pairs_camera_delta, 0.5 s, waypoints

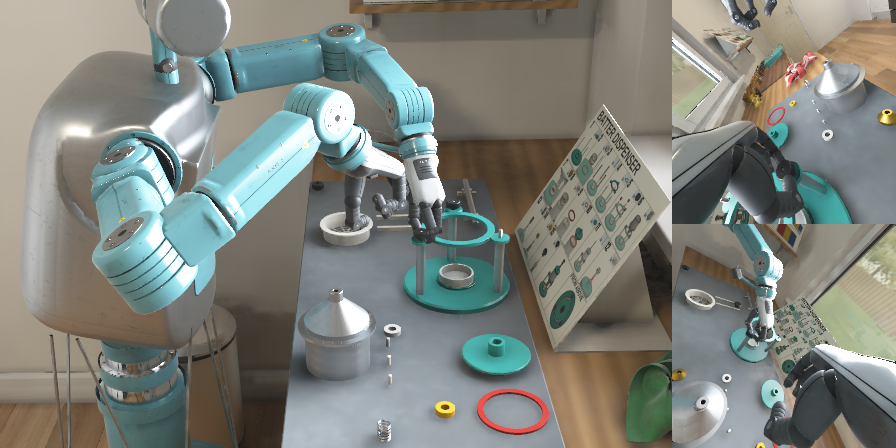R 57 1 1321, 3 89 45, 78 -30 55, 13, tips 17 27 106, 17 67 108, 6 43 74. L 146 24 1592, 3 89 45, -30 -42 86, 10, tips 18 -29 107, 18 -64 108, 6 -43 69. Base. Camera 865, -3 -89 -45

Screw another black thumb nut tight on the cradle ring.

R: position x=+0 y=+0 z=+0 grip=-1 thumb thumb_x=+0 thumb_y=+0 thumb_z=+0 index index_x=+0 index_y=+0 index_z=+0 middle middle_x=+0 middle_y=+0 middle_z=+0 | L: position x=+0 y=+2 z=-1 rotation rx=+1.3 ry=+26.2 rz=+12.8 grip=-10 thumb thumb_x=+1 thumb_y=-12 thumb_z=-5 index index_x=+2 index_y=+12 index_z=-6 middle middle_x=+0 middle_y=+0 middle_z=-5 | base forward=+0 left=+0 turn_left=+0.0
